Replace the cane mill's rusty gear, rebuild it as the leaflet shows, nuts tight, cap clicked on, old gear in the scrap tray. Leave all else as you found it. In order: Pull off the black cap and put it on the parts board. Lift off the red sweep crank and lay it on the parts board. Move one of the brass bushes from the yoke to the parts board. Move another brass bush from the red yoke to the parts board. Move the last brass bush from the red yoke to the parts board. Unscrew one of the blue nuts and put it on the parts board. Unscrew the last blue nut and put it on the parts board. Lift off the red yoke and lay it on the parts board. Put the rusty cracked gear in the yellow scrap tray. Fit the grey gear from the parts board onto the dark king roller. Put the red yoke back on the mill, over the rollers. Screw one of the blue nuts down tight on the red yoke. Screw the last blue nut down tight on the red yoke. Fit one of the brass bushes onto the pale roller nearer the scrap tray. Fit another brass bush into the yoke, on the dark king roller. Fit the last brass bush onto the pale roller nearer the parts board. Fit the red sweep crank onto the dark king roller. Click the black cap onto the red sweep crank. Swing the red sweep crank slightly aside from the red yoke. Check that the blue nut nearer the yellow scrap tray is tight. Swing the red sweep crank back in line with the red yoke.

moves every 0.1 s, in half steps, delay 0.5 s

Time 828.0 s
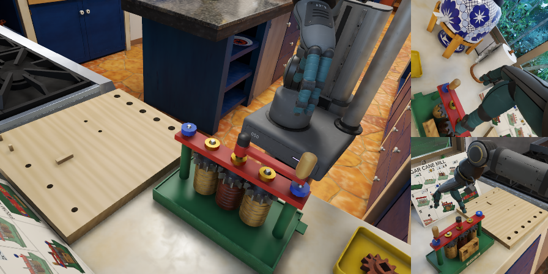C537 R539544342498600500480500402081t513490603i518589604m504590606e578515433

R470490550502526500500
R478492537502518500500e503502519
R486496524500512500500
R492498511
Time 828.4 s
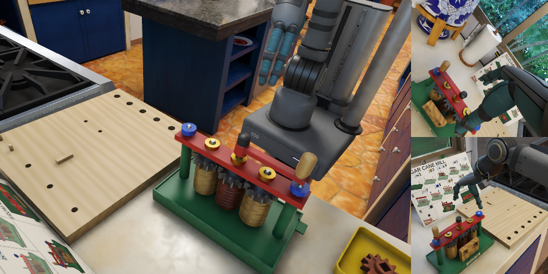C537 R532542355498600500458499409081t513490603i518589604m504590606e582515441

hold
hold
R498500500
hold
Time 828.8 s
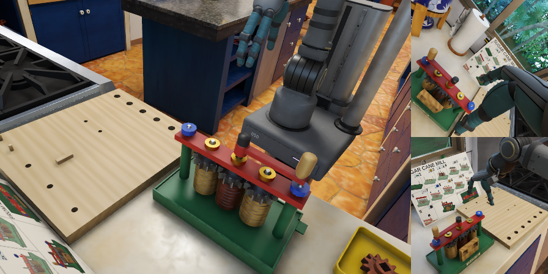C537 R527540363498600501445500416081t513490603i518589604m504590606e584515446

hold
hold
hold
hold
